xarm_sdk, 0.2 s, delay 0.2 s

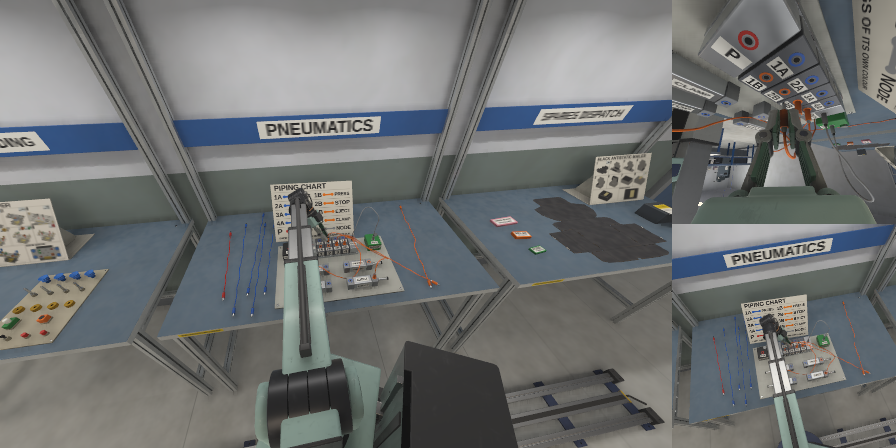R 232 -649 110, -56 10 -82, -17 -99 0, 10. Base. Camera -22 88 852, 20 -74 -65, -96 -27 0
arm.set_servo_cartesian([232.1, -648.7, 109.7, -180.0, 34.9, -9.8])
arm.set_gripper_position(91)
base.move(0.0, 0.0, 0.0)

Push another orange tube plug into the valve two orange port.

arm.set_servo_cartesian([232.0, -648.6, 101.8, -180.0, 34.9, -9.8])
arm.set_gripper_position(49)
